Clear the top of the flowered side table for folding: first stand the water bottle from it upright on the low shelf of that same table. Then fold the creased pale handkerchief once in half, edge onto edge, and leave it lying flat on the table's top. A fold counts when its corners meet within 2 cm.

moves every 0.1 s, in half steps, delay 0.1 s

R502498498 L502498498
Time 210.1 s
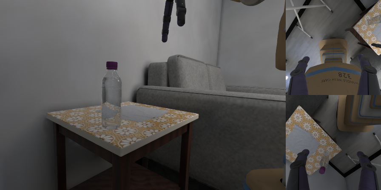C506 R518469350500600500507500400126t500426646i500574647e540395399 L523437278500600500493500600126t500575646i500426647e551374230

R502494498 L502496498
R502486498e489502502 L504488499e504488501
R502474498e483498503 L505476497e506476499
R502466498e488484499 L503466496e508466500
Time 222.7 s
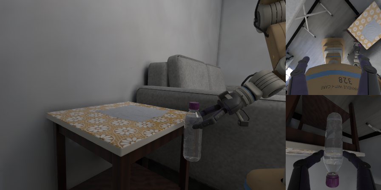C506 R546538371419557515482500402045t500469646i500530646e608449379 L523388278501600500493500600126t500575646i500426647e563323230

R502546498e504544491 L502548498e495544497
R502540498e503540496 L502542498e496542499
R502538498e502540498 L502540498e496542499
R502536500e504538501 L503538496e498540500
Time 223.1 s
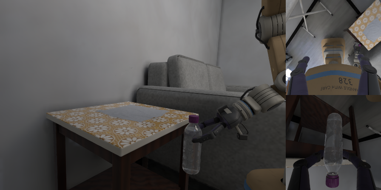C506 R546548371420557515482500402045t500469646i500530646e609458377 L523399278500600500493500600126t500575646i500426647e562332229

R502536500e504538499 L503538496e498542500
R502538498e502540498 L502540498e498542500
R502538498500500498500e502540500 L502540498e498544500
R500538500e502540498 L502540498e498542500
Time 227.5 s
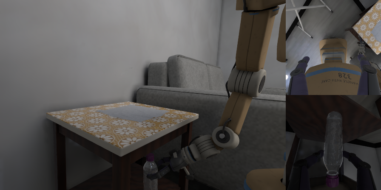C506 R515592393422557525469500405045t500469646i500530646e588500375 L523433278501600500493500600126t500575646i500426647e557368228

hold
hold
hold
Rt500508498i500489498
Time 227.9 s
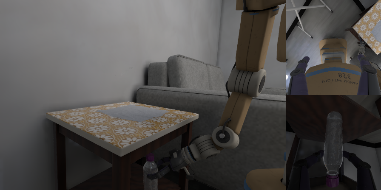C506 R515592393422557525469500405045t500469646i500530646e588500375 L523433278500600500493500600126t500575646i500426647e557368228

Rt500503500i500496500
Rt500499500i500501500
Rt500497500i500503500
Rt500495500i500504500
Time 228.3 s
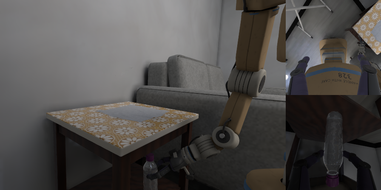C506 R515592393422557525469500405047t500468646i500531647e588500375 L523433278500600500493500600126t500575646i500426647e557368228

Rt500484500i500516500
hold
Rt500491500i500510500
Rt500498500
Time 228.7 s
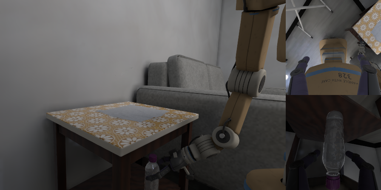C506 R515592393422557525469500405077t500452646i500546647e588500375 L523433278500600500493500600126t500575646i500426647e557368228

Rt500501500
R504496499
R520496492
R542494486
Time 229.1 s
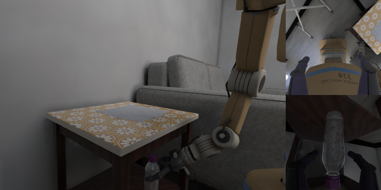C506 R515592393422557525469500405078t500452646i500547647e589500375 L523433278500600500493500600126t500575646i500426647e557368228

R558488475
R571480466500498498500
R575470452500494498500
R575462444502490500500
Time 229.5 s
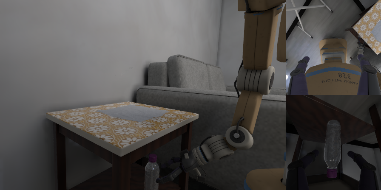C506 R526591388422558525470500405078t500453646i500547647e597497375 L523433278501600500493500600126t500575646i500426647e557368228

R572460438502488502500
R566462438500488502500
R556466448500490502500
R543472460500492502500
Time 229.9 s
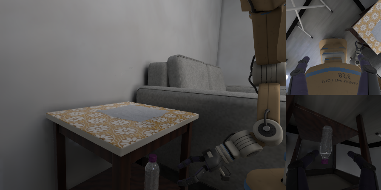C506 R542582374421558518478500403078t500453646i500547647e611490377 L523433278501600500493500600126t500575646i500426647e557368228

R526482475
R510492490
R502498498500498500500
R500498500
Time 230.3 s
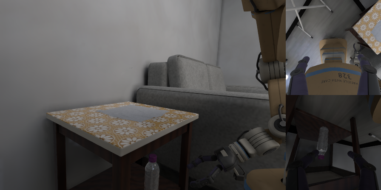C506 R547580370420558516480500402078t500453646i500547647e613489376 L523433278501600500493500600126t500575646i500426647e557368228

hold
R500494498t500505500i500494500
R498470498t500511500i500488500
R495444497t500511500i500488500
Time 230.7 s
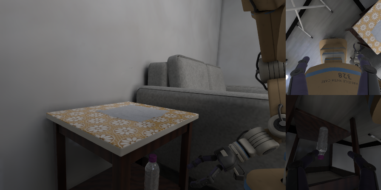C506 R547580370420558515481500402076t500454646i500546647e613488377 L523433278500600500493500600126t500575646i500426647e557368228

R493420496t500511500i500488500
R491402494502500502500t500511500i500488500
R491392494t500512500i500488500
R489386494t500503500i500498500
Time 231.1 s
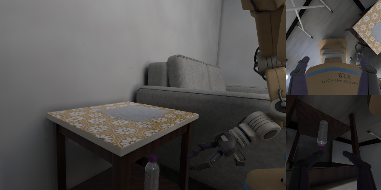C506 R545562369420558516481500402042t500470646i500529647e618477388 L523433278500600500493500600126t500575646i500426647e557368228

R489386494t500508498i500488497e507450542
R486386497t500505500i500495500e504452540
R473392504t500508498i500488497e496458538
R456402517501500504500t500501501i500500501
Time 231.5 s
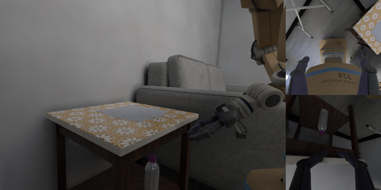C506 R542539368421559516481500402025t500479645i500520646e619467397 L523433278501600500493500600126t500575646i500426647e557368228

R434430533t500507498i500490497
R414454549t500498501i500504502
R407470554
R407474554500500498500i500506502
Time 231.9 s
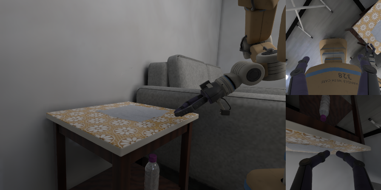C506 R530527375420558516481500402015t500483645i500515645e611464405 L523433278500600500493500600126t500575646i500426647e557368228

R408476548501496488500
R413474543501492478500
R435480525499490473500
R455486509500490471500
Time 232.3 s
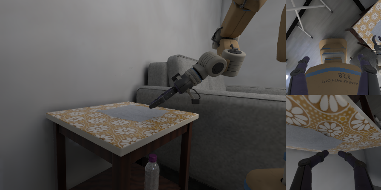C506 R511523385424564513484501401025t500479646i500520647e585452420 L523433278500600500493500600126t500575646i500426647e557367228

R469488500498490469500e298334460
R474488499499490465500e304328412 Le499502506
R480490500502490464500e335346380
R486494497502490460500e383384377
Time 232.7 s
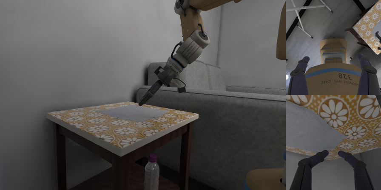C506 R502521386440580506494503400025t500479646i500520647e536412408 L523433278500600500493500600126t500575646i500426647e556368228

R489494492500488459500e431414402
R491496492501488457500e462442429
R491496492501488457500e476462450
R492494490500490459500e484480468
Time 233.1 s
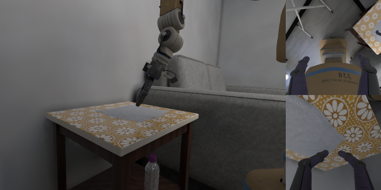C506 R499521385464593503504505400025t500479646i500520647e527399393 L523433278500600500493500600126t500575646i500426647e557368228

R490494488498490461500e484494478
R490496490499490465500e481506482
R489496492500490469500e479512483
R493498492499492475500e479512483
